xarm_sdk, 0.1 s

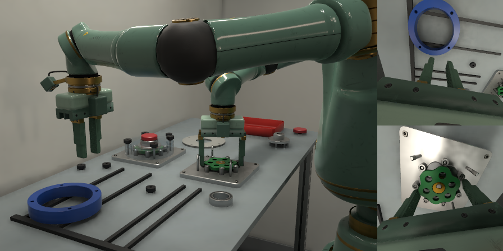R 388 58 856, 0 0 -100, -90 -44 0, 93. L 542 396 958, 0 0 -100, -8 -100 0, 27. Base. Camera 5 981 1195, 45 -86 -24, -89 -46 0
right.set_servo_cartesian([387.5, 58.1, 856.0, -179.9, -0.3, -63.6])
right.set_gripper_position(717)
left.set_servo_cartesian([542.3, 395.7, 958.3, 180.0, 0.1, -4.8])
left.set_gripper_position(207)
base.move(0.0, 0.0, 0.0)

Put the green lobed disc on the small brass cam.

right.set_servo_cartesian([388.0, 58.2, 878.5, -179.9, -0.3, -63.6])
right.set_gripper_position(721)
left.set_servo_cartesian([542.3, 395.8, 958.6, 180.0, 0.1, -4.8])
base.move(-0.1, 0.0, 0.0)
